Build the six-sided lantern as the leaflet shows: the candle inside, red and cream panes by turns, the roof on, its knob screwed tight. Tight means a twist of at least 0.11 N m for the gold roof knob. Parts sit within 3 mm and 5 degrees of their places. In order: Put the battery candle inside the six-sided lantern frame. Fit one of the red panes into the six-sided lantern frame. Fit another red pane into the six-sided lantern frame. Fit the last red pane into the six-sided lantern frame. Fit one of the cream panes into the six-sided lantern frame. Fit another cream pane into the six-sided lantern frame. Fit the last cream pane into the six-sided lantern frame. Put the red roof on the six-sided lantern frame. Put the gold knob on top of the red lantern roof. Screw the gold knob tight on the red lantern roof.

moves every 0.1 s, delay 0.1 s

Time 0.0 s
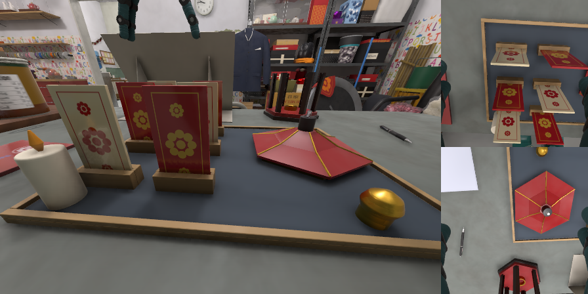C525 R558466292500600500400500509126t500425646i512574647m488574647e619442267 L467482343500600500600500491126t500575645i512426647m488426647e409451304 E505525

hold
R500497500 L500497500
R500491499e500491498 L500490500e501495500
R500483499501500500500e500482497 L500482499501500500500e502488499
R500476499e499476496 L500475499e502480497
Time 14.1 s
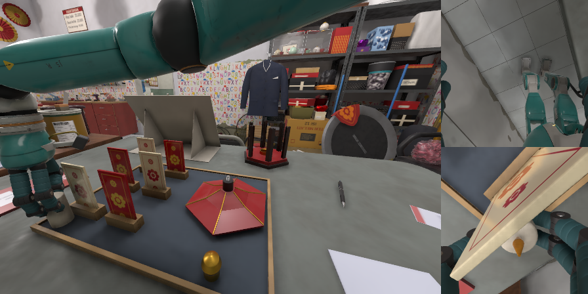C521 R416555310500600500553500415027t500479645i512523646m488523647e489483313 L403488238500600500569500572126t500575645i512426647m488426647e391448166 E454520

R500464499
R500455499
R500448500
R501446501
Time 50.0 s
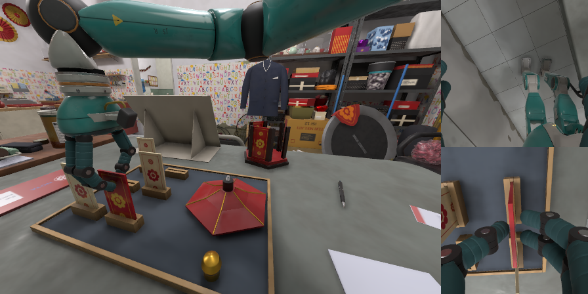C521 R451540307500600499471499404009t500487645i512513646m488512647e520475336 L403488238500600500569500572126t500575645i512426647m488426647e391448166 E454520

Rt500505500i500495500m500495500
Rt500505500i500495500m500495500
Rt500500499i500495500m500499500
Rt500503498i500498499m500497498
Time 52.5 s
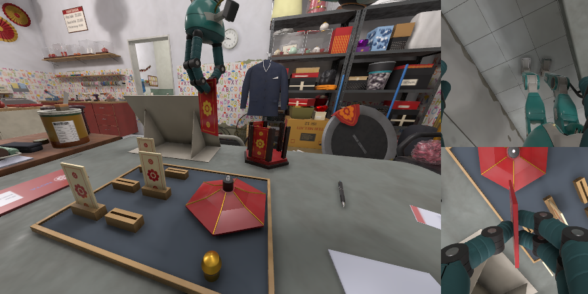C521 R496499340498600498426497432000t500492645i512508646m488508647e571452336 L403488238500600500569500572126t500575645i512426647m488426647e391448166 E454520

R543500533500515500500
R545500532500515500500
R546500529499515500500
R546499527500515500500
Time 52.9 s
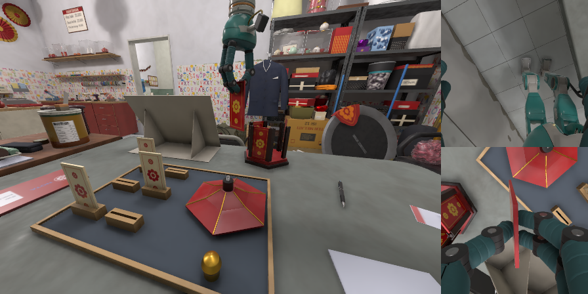C521 R515499354497600499414497450000t500492645i512508646m488508647e586449330 L403488238500600500569500572126t500575645i512426647m488426647e391448166 E454520

R545500528500515500500
R544500530500514501500
R543501531500515501500
R544502531500515500500
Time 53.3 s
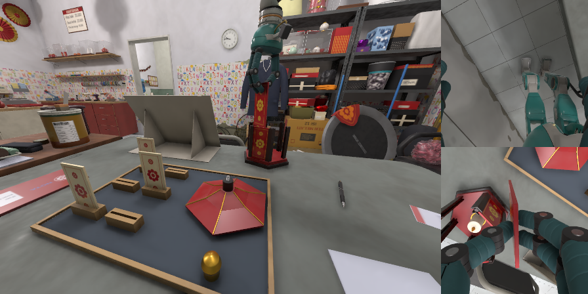C521 R535499367496600498405495470000t500492645i512508646m488508647e596446322 L403488238500600500569500572126t500575645i512426647m488426647e391448166 E454520

R543501532501515500500
R544500532501515500500
R544499531500515500500
R544498529500514500500i500488494
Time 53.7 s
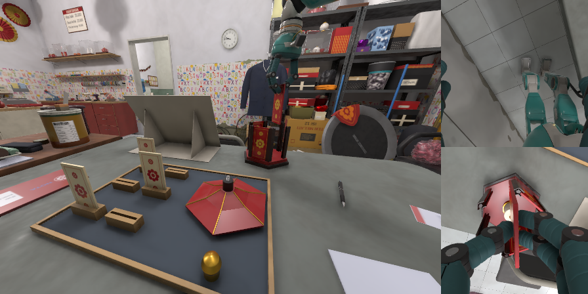C521 R553499380495600500400495492000t500492645i512508646m488508647e599445320 L403488238500600500569500572126t500575645i512426647m488426647e391448166 E454520

R538498525501512500500
R528499518501509500500
R517500511500505499500
R506500505500502499500
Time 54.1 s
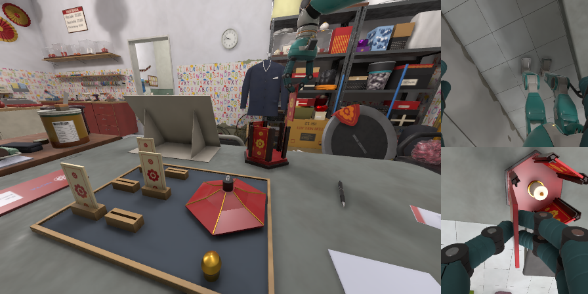C521 R569499391494600500401494510000t500492645i512508646m488508647e598446321 L403488238500600500569500572126t500575645i512426647m488426647e391448166 E454520

R501500501
hold
hold
R493502501501499500500
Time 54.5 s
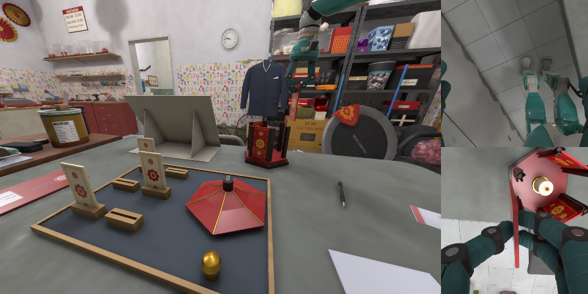C521 R571499392495600500401495512000t500492645i512508646m488508647e598447321 L403488238500600500569500572126t500575645i512426647m488426647e391448166 E454520

R487506503502499500500
R488509503
R493510501
R498511501
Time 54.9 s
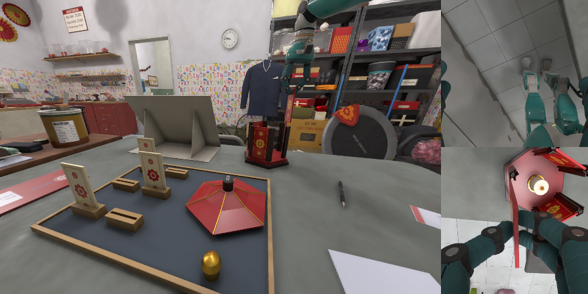C521 R567501393495600502401494511000t500492645i512508646m488508647e597447322 L403488238500600500569500572126t500575645i512426647m488426647e391448166 E454520

R500512501
R501518501
R501524501
R500530501
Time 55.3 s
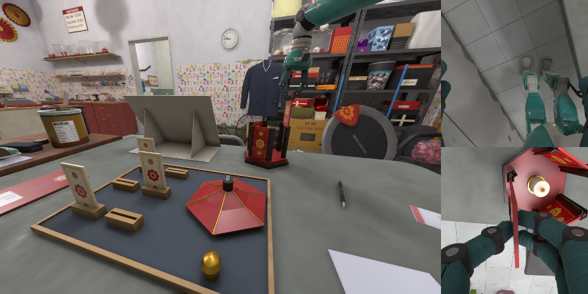C521 R567507394495600502401494511000t500492645i512508646m488508647e597448323 L403488238500600500569500572126t500575645i512426647m488426647e391448166 E454520

R499534501
R498535500
R499534499
R499533500
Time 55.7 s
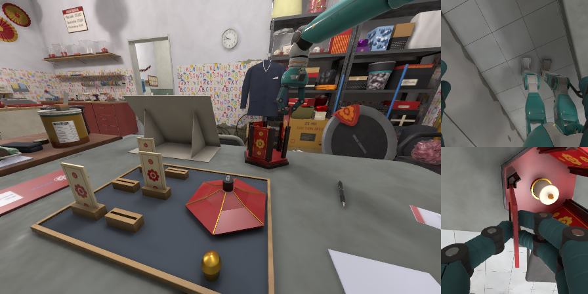C521 R567521394495600502401494511000t500492645i512508646m488508647e596450324 L403488238500600500569500572126t500575645i512426647m488426647e391448166 E454520

R500531501
R501524501
R501516502
R501508502501500500500
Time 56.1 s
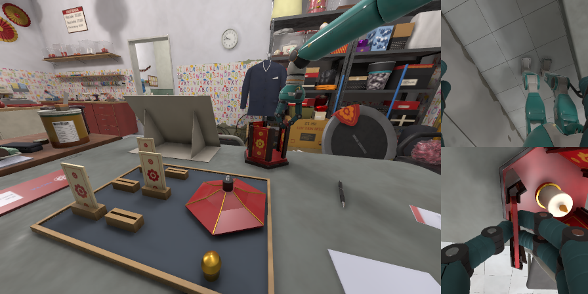C521 R567533394495600502401494511000t500492645i512508646m488508647e595453326 L403488238500600500569500572126t500575645i512426647m488426647e391448166 E454520

hold
hold
R500500500
hold
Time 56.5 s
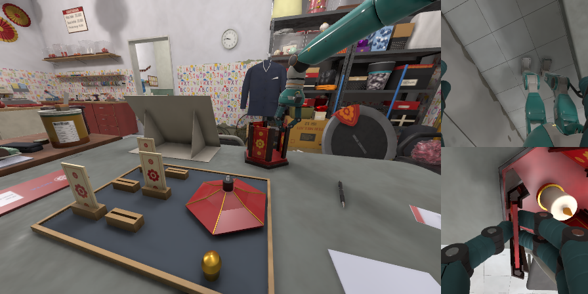C521 R567536394494600502401494511000t500492645i512508646m488508647e595454326 L403488238500600500569500572126t500575645i512426647m488426647e391448167 E454520

hold
R500500501
Rt500512494i500490496m500489495
Rt500505498i500496498m500495498
Rt500499500i500501500m500501500
Rt500498500i500502500m500502500
Rt500497500i500503500m500503500
Rt500497500i500504500m500504500
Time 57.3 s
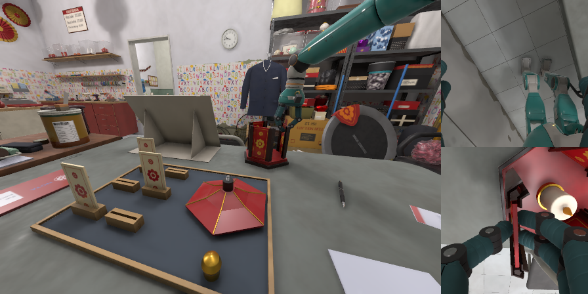C521 R567535394494600503401494511003t500490646i512510646m488510647e595454326 L403488238500600500569500572126t500575645i512426647m488426647e391448166 E454520

Rt500490500i500510500m500510500
Rt500490500m500510500
Rt500492500
hold
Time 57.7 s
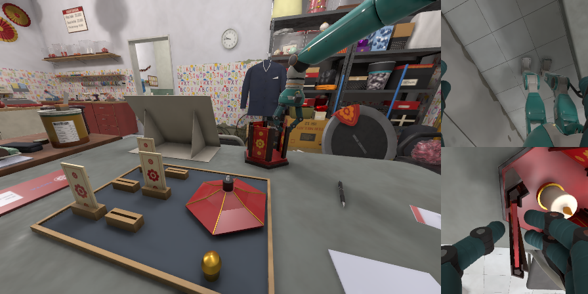C521 R567535394494600503401494511021t500480646i512519646m488519647e595454326 L403488238500600500569500572126t500575645i512426647m488426647e391448166 E454520

hold
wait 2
R501493500
R500482501
R496469499500498500500
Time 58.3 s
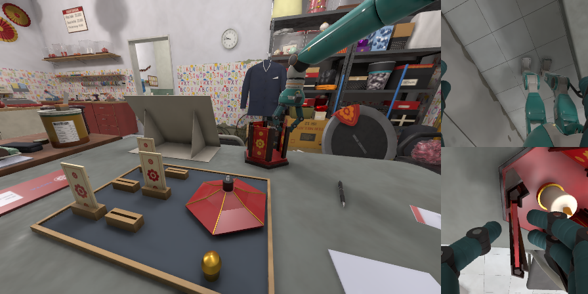C521 R567535394495600503401494511025t500478646i512520646m488521647e595453326 L403488238500600500569500572126t500575645i512426647m488426647e391448166 E454520

R489462494500496500500
R475470486500491500500
R461486478499486499500
R454497474499483499500
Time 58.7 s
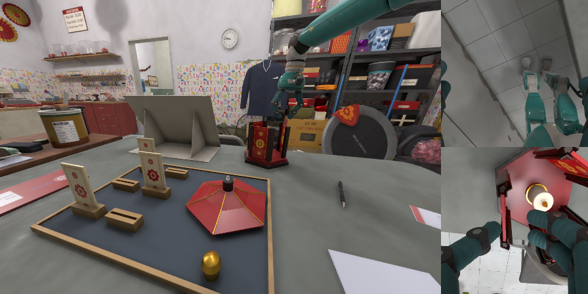C521 R561521391494600503400494504025t500478646i512520646m488521647e596449323 L403488238500600500569500572126t500575645i512426647m488426647e391448166 E454520

R452501473499482499500
R452501474500482500500
R450500474500482500500
R450500474500483499500
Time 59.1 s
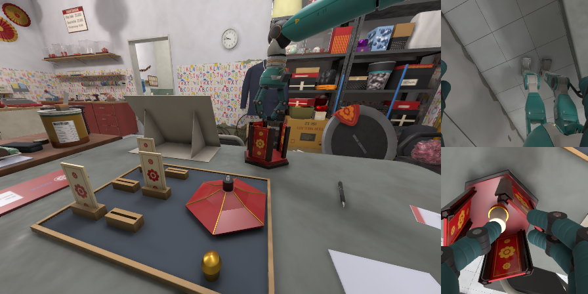C521 R541521380495600501403496478025t500478646i512520646m488521647e594450325 L403488238500600500569500572126t500575645i512426647m488426647e391448166 E454520

R450501473499483499500
R452501473499482499500
R453501473500482500500e475511515
R453502474500482500500e472510516
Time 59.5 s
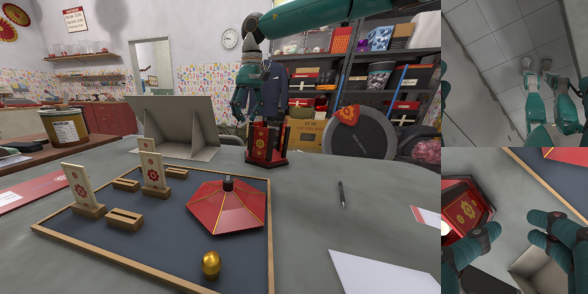C521 R520521368497600500412497453025t500478646i512520646m488521647e587456331 L403488238500600500569500572126t500575645i512426647m488426647e391448166 E454520

R453502475500483500500e468511515
R453504474500483499500
R453505473500483499500
R453507473500482500500
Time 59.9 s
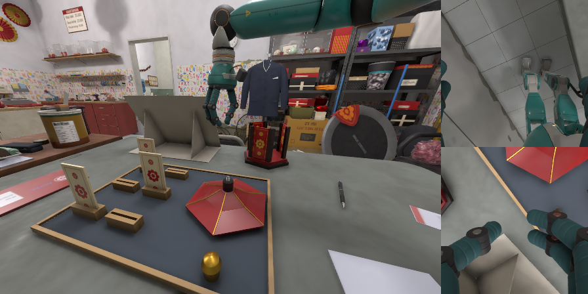C521 R500522357498600499427498432025t500478646i512520646m488521647e573461337 L403488238500600500569500572126t500575645i512426647m488426647e391448166 E454520

R451509473501482500500
R451510473501483500500
R451510471500483499500
R453508472500483499500
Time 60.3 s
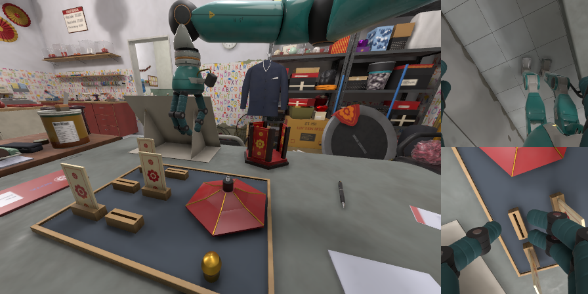C521 R480525345499600500447499415025t500478646i512520646m488521647e555468341 L403488238500600500569500572126t500575645i512426647m488426647e391448166 E454520

R456506474501483500500e455506497
R465505479501487500500
R475504485500491500500
R486502493500495501500
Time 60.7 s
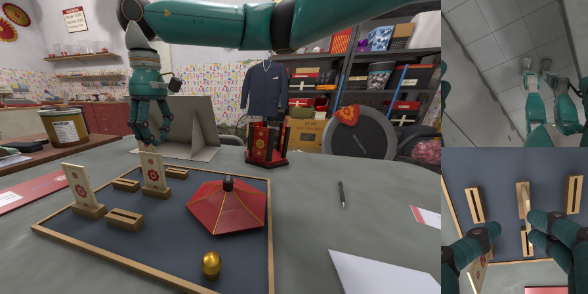C521 R461528334501600500468500405025t500478646i512520646m488521647e535471340 L403488238500600500569500572126t500575645i512426647m488426647e391448166 E454520

R495501498
hold
R501500500500500500500
Rt500503500i500498501m500497500
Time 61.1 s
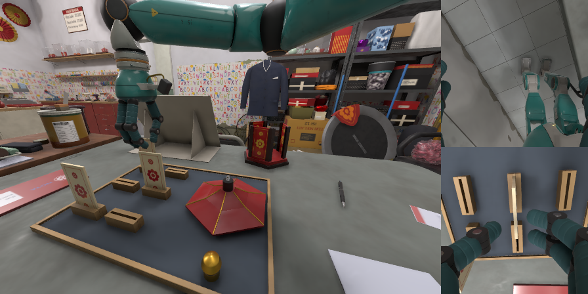C521 R458529332500600500472500404025t500478646i512520646m488521647e532472340 L403488238500600500569500572126t500575645i512426647m488426647e391448166 E454520

R500505500t500504499i500498500m500497499
R501511499t500502500i500499500m500498500
R501518499i500499500m500499500
R501523499
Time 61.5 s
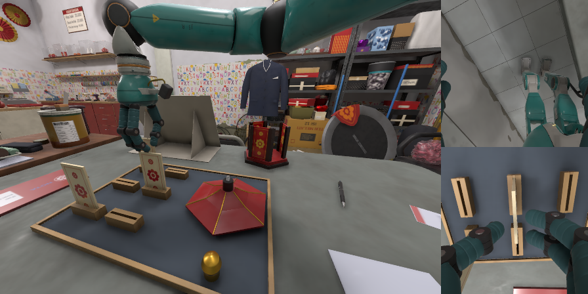C521 R458532332500600500472500404021t500481645i512519647m488519647e532473340 L403488238500600500569500572126t500575645i512426647m488426647e391448166 E454520

R501522499
R502516499
R501508499
hold
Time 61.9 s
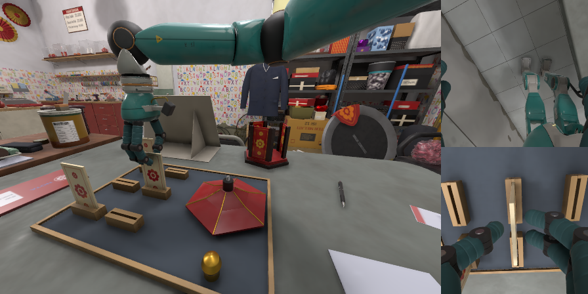C521 R459540331500600500472500404020t500481646i512518647m488518647e533477339 L403488238500600500569500572126t500575645i512426647m488426647e391448166 E454520

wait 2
Rt500505500i500495500m500495500
hold
Rt500505500i500495500m500495500
Rt500505500i500495500m500495500
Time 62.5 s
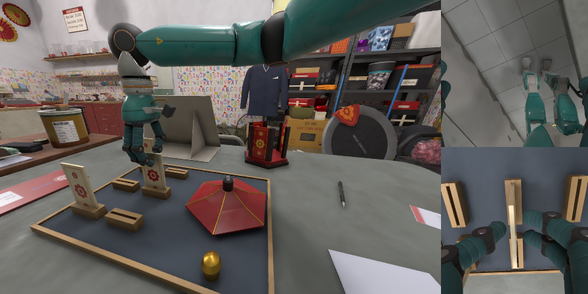C521 R458540331500600500472500404014t500484646i512515647m488515647e533477339 L403488238500600500569500572126t500575645i512426647m488426647e391448166 E454520

Rt500505500i500495500m500495500
Rt500505500i500494500m500495500
Rt500505500i500494500m500494500
Rt500501500i500494500m500494500
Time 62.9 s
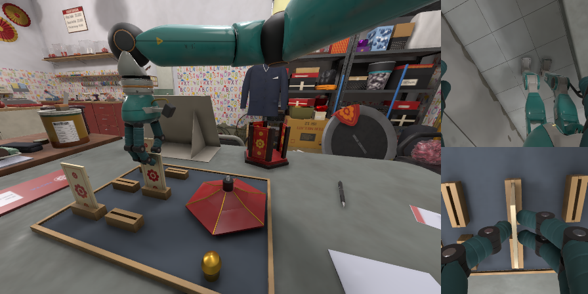C521 R458540331500600500472500404003t500490646i512510647m488510647e533477339 L403488238500600500569500572126t500575645i512426647m488426647e391448166 E454520

Rt500505497i500496498m500496498
Rt500512494i500493496m500493496
Rt500518491i500489494m500490494
hold
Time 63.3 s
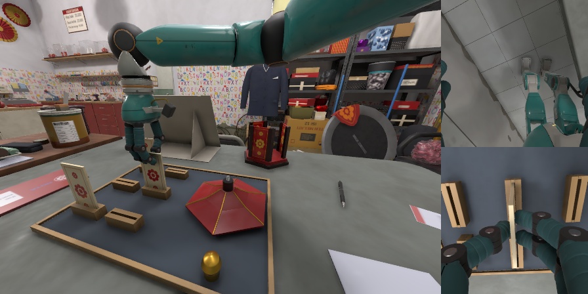C521 R458540331500600500472500404000t500490645i512507647m488507647e533477339 L403488238500600500569500572126t500575645i512426647m488426647e391448166 E454520

Ri500488494m500488494
hold
R500497500m500488495
R500488500
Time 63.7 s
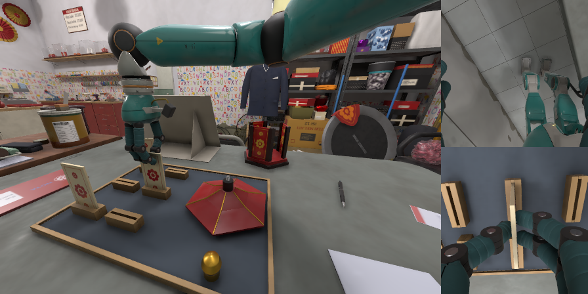C521 R459540331500600500472500404000t500492645i512507647m488507646e533477339 L403488238500600500569500572126t500575645i512426647m488426647e391448166 E454520

R500476501
R500464501
R499455501
R500450501
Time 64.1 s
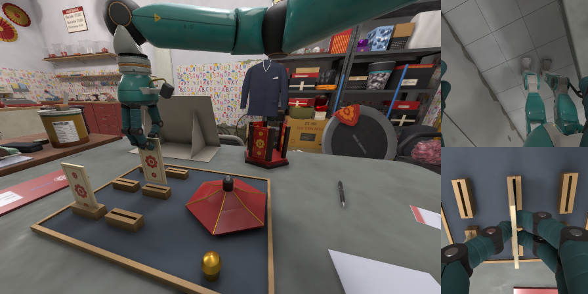C521 R458528332500600500472500404000t500492645i512507646m488508646e533473340 L403488238500600500569500572126t500575645i512426647m488426647e391448166 E454520

R503448503
R508448504499499500500
R517453507499496500500
R529465514500494500500
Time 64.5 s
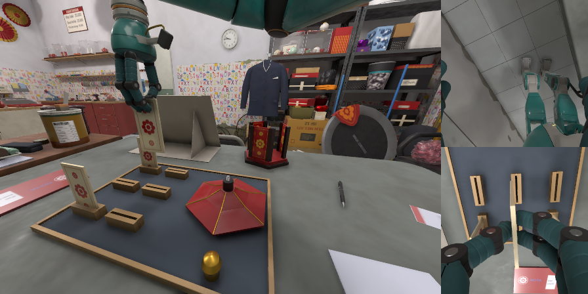C521 R461506333499600500473499404000t500492645i512507646m488508646e534463339 L403488238500600500569500572126t500575645i512426647m488426647e391448166 E454520

R540478519500492499500
R546491521499491499500
R547499521499490500500
R546502522499490500500e545495497
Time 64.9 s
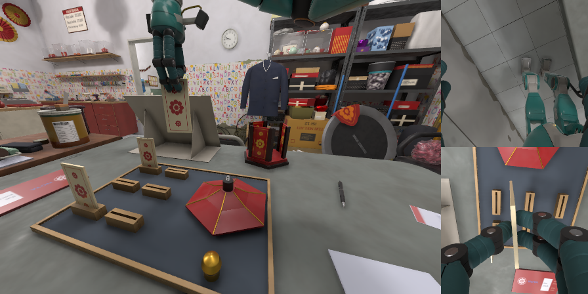C521 R478498341500600499485499401000t500492645i512507646m488508646e548458341 L403488238500600500569500572126t500575645i512426647m488426647e391448166 E454520

R546501523499490500500e543494494
R547500524499490500500e543493491
R548499524499490500500
R550500524499491499500
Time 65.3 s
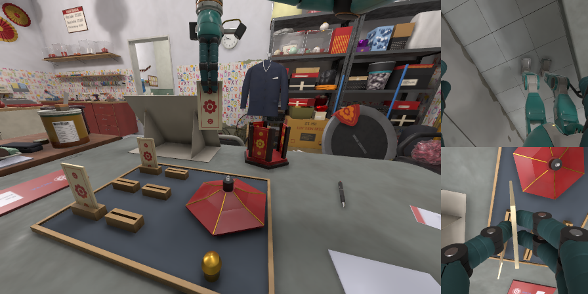C521 R498499351499600498500498400000t500492645i512507646m488508647e568456338 L403488238500600500569500572126t500575645i512426647m488426647e391448166 E454520

R550499523499491499500
R549501524499490499500
R548503525499490500500
R549503525500490500500
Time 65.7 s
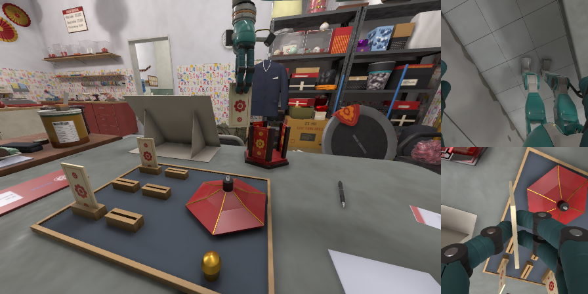C521 R519499361501600496514496401000t500492645i512507646m488508647e583452332 L403488238500600500569500572126t500575645i512426647m488426647e391448166 E454520

R549502524500490499500
R548501522499490499500
R547501522499490500500
R546501522500491500500
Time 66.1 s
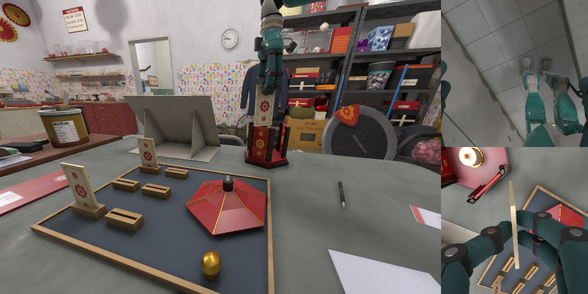C521 R540500372501600495529495404000t500492645i512507646m488508647e593448325 L403488238500600500569500572126t500575645i512426647m488426647e391448166 E454520

R540501520500492499500
R529500515500494499500
R517500509500496499500
R508499504
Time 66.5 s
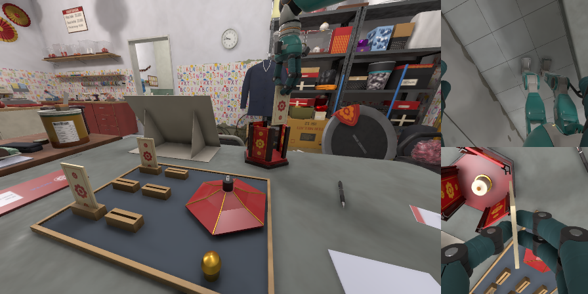C521 R555500379502600495538494408000t500492645i512507646m488508647e597446322 L403488238500600500569500572126t500575645i512426647m488426647e391448166 E454520

R502500501500499500500
hold
hold
R502504501501501500500
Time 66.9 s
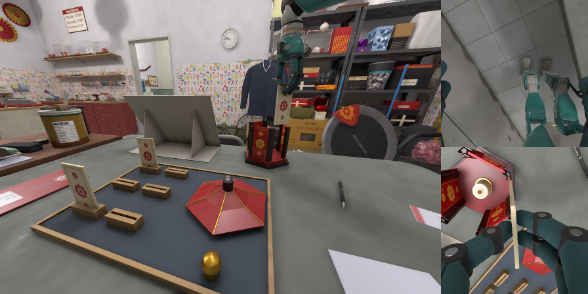C521 R556500380502600494540494408000t500492645i512507646m488508647e597446322 L403488238500600500569500572126t500575645i512426647m488426647e391448166 E454520

R504507501502502501500
R503509501
R501510501
R499511501
